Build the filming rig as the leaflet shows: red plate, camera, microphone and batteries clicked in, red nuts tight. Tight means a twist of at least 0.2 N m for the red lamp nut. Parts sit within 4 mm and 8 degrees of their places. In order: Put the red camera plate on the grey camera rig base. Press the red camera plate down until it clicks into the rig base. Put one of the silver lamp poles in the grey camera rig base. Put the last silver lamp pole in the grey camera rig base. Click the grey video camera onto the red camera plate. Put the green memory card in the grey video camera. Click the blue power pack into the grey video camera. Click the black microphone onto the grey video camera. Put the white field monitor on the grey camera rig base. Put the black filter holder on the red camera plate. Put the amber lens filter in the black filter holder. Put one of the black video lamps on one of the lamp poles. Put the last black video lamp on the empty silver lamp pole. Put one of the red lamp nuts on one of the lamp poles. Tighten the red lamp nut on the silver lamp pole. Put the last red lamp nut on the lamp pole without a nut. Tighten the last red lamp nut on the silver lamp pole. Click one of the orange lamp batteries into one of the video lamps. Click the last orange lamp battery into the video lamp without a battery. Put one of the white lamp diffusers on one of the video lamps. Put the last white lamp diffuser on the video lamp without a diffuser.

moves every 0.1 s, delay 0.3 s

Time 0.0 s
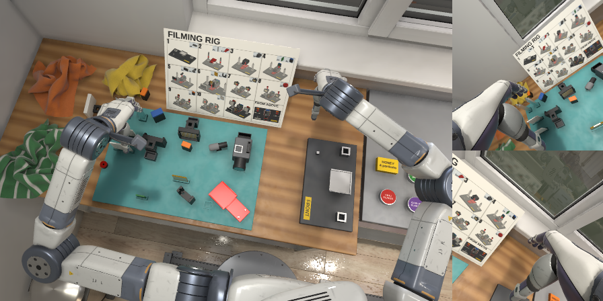C572 R563720362500600500517500599096t515488623i521606624m504606625r487607622l472604602e626696294 L438713334500600500483500401096t515512623i521394624m504394625r487393622l472396602e399713254

hold
R500498500 L500499500
R500495500e500495500 L500495500e500495500
R500489500e500489500 L500489500e500489500
R500483500e500483500 L500483500e500483500
R500478500e500479500 L500479500e500479500
R500474500e499475500 L500474500e500474500
R500472500e499474500 L500472500e500472500
R500473500e499475500 L500473500e500473500
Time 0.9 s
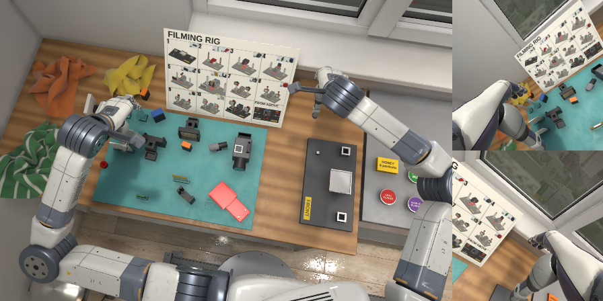C572 R563715362500600500517500599096t515488623i521606624m504606625r487607622l472604602e626690294 L438708334500600500483500401096t515512623i521394624m504394625r487393622l472396602e399707254

R500476500e500477500 L500476500e500476500
R500478500e500478500 L500478500e500478500
R500479500e500478500 L500479500e500479500
R500479500e500479500 L500479500e500479500
R500480500e500479500 L500479500e500480500
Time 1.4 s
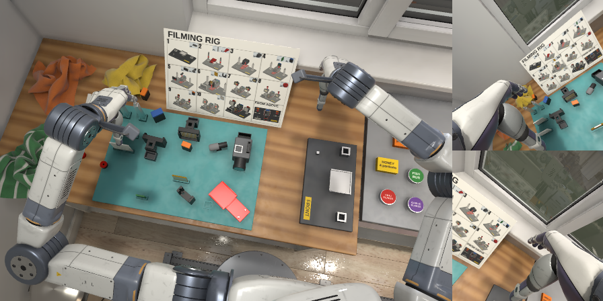C572 R563703362500600500517500599096t515488623i521606624m504606625r487607622l472604602e626680294 L438696334500600500483500401096t515512623i521394624m504394625r487393622l472396602e399697254

R500478500e500478500 L500477500e500477500
R500478500e500478500 L500478500e500478500
R500478500e500478500 L500478500e500478500
R500479500e500479500 L500480500e500480500
R500480500e500480500 L500480500e500480500
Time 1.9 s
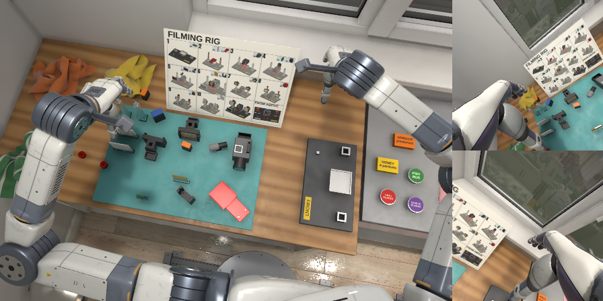C572 R563693362500600500517500599096t515488623i521606624m504606625r487607622l472604602e626670294 L438686334500600500483500401096t515512623i521394624m504394625r487393622l472396602e399686254

R500480500e500480500 L500480500e500480500
R500481500e500480500 L500480500e500481500
R500480500e500480500 L500480500e500480500
R500481500e500481500 L500481500e500481500
R500480500e500481500 L500480500e500480500
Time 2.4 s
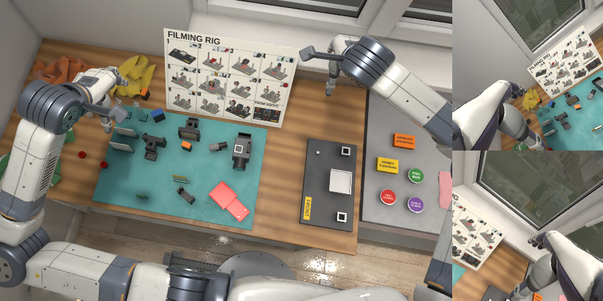C572 R563682362500600500517500599096t515488623i521606624m504606625r487607622l472604602e626658294 L438675334500600500483500401096t515512623i521394624m504394625r487393622l472396602e399674254

R500481500e500481500 L500481500e500481500
R500481500e500481500 L500481500e500481500
R500482500e500481500 L500482500e500482500
R500482500e500481500 L500481500e500481500
R500483500e501482500 L500483500e500483500
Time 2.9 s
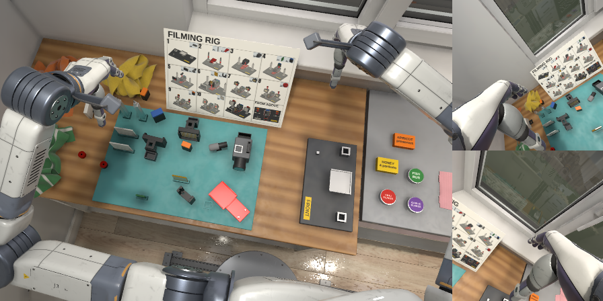C572 R563672362500600500517500599096t515488623i521606624m504606625r487607622l472604602e626648294 L438665334500600500483500401096t515512623i521394624m504394625r487393622l472396602e399665254

R500486500e501484500 L500487500e501488499
R500492500e502491500 L500493500
Re501496500 L500498500
hold
hold
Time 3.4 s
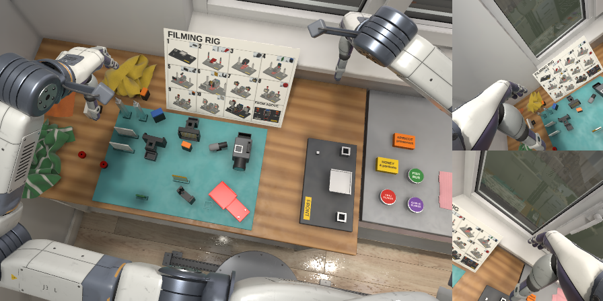C572 R563665362500600500517500599096t515488623i521606624m504606625r487607622l472604602e626641294 L438658334500600500483500401096t515512623i521394624m504394625r487393622l472396602e399658254

hold
hold
B500500499
B500500492
B500500481
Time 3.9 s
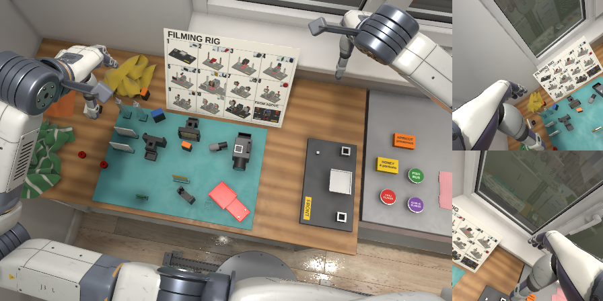C572 R563664362500600500517500599096t515488623i521606624m504606625r487607622l472604602e626640294 L438658334500600500483500401096t515512623i521394624m504394625r487393622l472396602e399658254

B500499467
B500499454
B500499442
B500499433
B500498427
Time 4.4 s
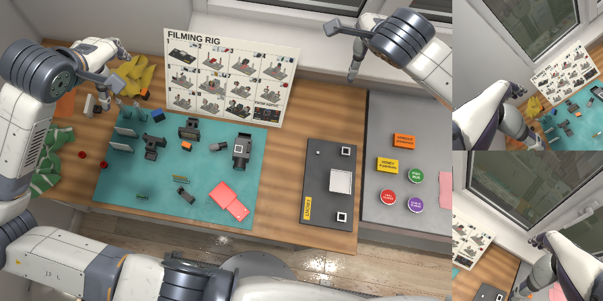C572 R573664360500600500523500597096t515488623i521606624m504606625r487607622l472604602e631640289 L446658340500600500477500403096t515512623i521394624m504394625r487393622l472396602e402658260

B500498423
B501498420
B501498421
B500498424
B500499430
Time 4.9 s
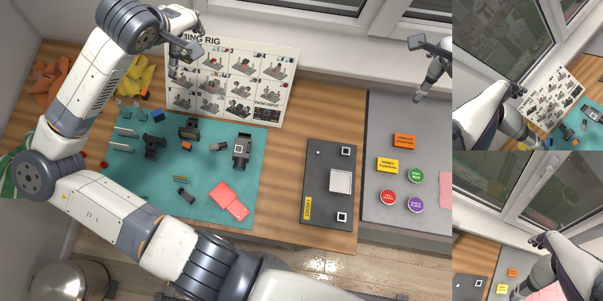C572 R611664345500600500547500588096t515488623i521606624m504606625r487607622l472604602e648640264 L484658358500600500453500412096t515512623i521394624m504394625r487393622l472396602e419658291

B501499437
B501499447
B500499458
B500500471
B501500485
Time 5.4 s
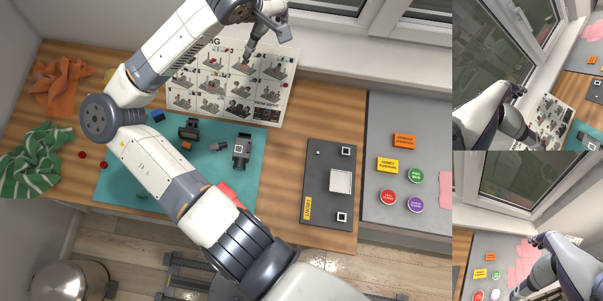C572 R644664322500600500568500574096t515488623i521606624m504606625r487607622l472604602e659640233 L524657366499600500432500426096t515512623i521394624m504394625r487393622l472396602e445657318

hold
hold
hold
hold
hold
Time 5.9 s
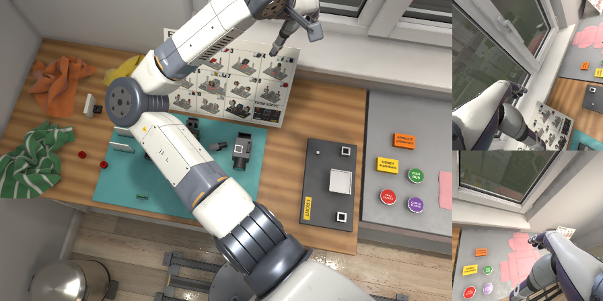C572 R652664314500600500573500569096t515488623i521606624m504606625r487607622l472604602e661640221 L536658367500600500427500431096t515512623i521394624m504394625r487393622l472396602e456658326

hold
hold
hold
R499502499500500501500 L499502499
R500512495499500505500 L496512493
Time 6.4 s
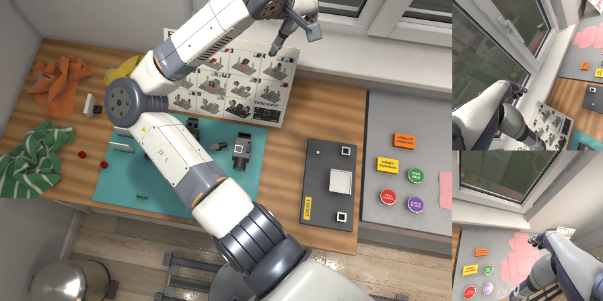C572 R652664314500600500573500569096t515488623i521606624m504606625r487607622l472604602e661640221 L536657367500600500427500431096t515512623i521394624m504394625r487393622l472396602e456658326

R501524490498500509500 L493524486
R502535485497500514500 L487537482
R501540481497500517500 L482545483
R500542476497501519500 L476551488500499500500e500565471
R497540474497502520500 L471551494e493553463
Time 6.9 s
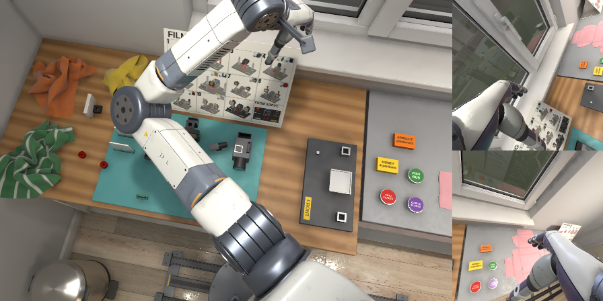C572 R652670311492600498572507569096t515488623i521606624m504606625r487607622l472604602e663643220 L534663364500600500427500431096t515512623i521394624m504394625r487393622l472396602e457665326

R495537473497502519500 L468550500e492545459
R494535474497502518500 L467549505
R493533474497503518500 L468548509500499501500
R493532474497504519500 L467548512
R491530473497504519500 L468547511
